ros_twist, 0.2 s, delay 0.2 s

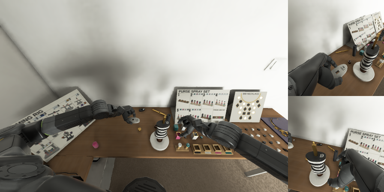R 399 -101 1001, -6 46 -89, 99 12 0, 43, tips 15 7 125, 15 86 125, 7 44 74, -10 40 66, -22 39 59. L 392 183 990, -4 -44 -90, -100 9 0, 21, tips 16 -22 124, 15 -71 125, 6 -45 63, -10 -43 56, -22 -41 51. Base. Head 15 42. Camera 72 23 1495, 72 20 -66, 26 -97 0

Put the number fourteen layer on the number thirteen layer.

right_twist: {linear: {x: 0.002, y: -0.002, z: -0.001}, angular: {x: 0.00, y: 0.00, z: 0.00}}
right_gripper: {position: 0.043}
right_thumb: {thumb_x: 0.000, thumb_y: 0.000, thumb_z: 0.000}
right_index: {index_x: 0.000, index_y: 0.000, index_z: 0.000}
right_middle: {middle_x: 0.000, middle_y: 0.000, middle_z: 0.000}
right_ring: {ring_x: 0.000, ring_y: 0.000, ring_z: 0.000}
right_little: {little_x: 0.000, little_y: 0.000, little_z: 0.000}
left_twist: {linear: {x: 0.059, y: -0.190, z: 0.143}, angular: {x: -0.01, y: 0.00, z: 0.18}}
left_gripper: {position: 0.005}
left_thumb: {thumb_x: 0.000, thumb_y: 0.000, thumb_z: 0.000}
left_index: {index_x: 0.000, index_y: 0.000, index_z: 0.000}
left_middle: {middle_x: 0.000, middle_y: 0.000, middle_z: 0.000}
left_ring: {ring_x: 0.000, ring_y: 0.000, ring_z: 0.000}
left_little: {little_x: 0.000, little_y: 0.000, little_z: 0.000}
cmd_vel: {linear: {x: 0.000, y: 0.000}, angular: {z: 0.00}}
head: {pan: 0.00, tilt: 0.00}
